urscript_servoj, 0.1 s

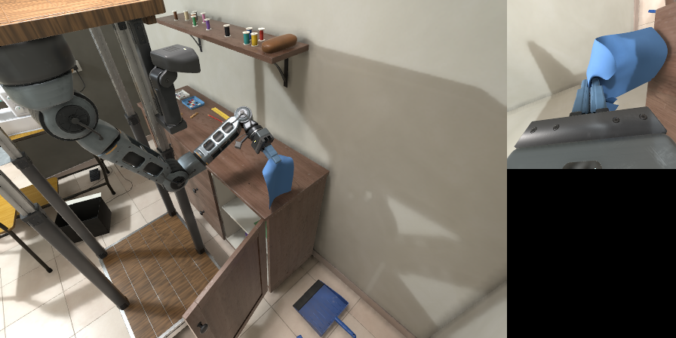R joints -98 23 10 91 -70 -100 -22, 503 525 1019, 90 -5 -44, -44 1 -90, 6. Torso joints 483. Camera 1036 9 1650, -59 45 -67, 64 76 -5
servoj([-1.7109, 0.4082, 0.1813, 1.5885, -1.2295, -1.7497, -0.3915])
rq_move(238)
set_torso([0.483])

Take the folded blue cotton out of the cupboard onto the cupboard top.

servoj([-1.7189, 0.3988, 0.1771, 1.5682, -1.2247, -1.7506, -0.3587])
rq_move(255)
